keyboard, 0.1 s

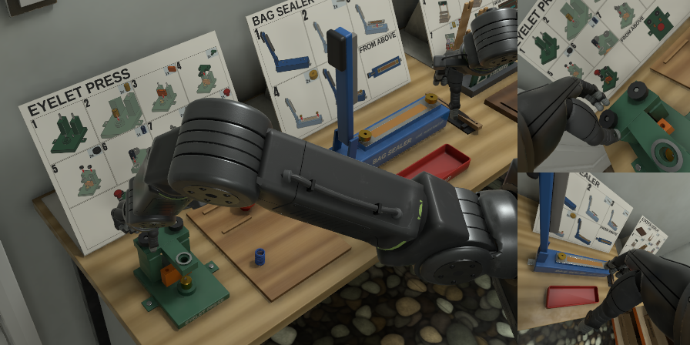R 339 660 909, 0 100 0, -5 0 100, 81, tips 13 -10 103, 18 89 104, 3 89 105, -11 90 102, -24 88 86. L -183 828 726, 0 100 0, 52 0 -85, 39, tips 13 -13 105, 20 -65 106, 6 -65 106, -8 -34 55, -18 -33 50. Base. Camera 939, 1 68 73, 100 -1 0

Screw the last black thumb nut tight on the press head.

L> q10 x1
